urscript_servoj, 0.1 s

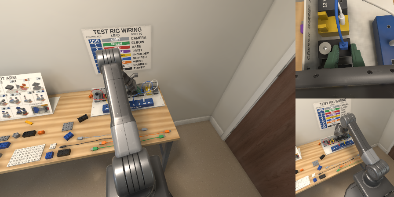R joints -5 71 62 -46 61 124, 712 -125 58, -1 -63 -78, -100 1 0, 25. Torso joints 530. Base. Head -12 44. Camera -87 -17 755, 70 -15 -70, -21 -98 0
servoj([-0.0931, 1.2308, 1.0900, -0.7958, 1.0659, 2.1627])
rq_move(197)
set_torso([0.530])
set_base([0.000, 0.000, 0.0000])
set_head([-0.2087, 0.7693])

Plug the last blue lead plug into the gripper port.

servoj([-0.0973, 1.2230, 1.0883, -0.7890, 1.0752, 2.1566])
rq_move(183)
set_base([0.000, 0.000, -0.0003])
set_head([-0.2069, 0.7669])
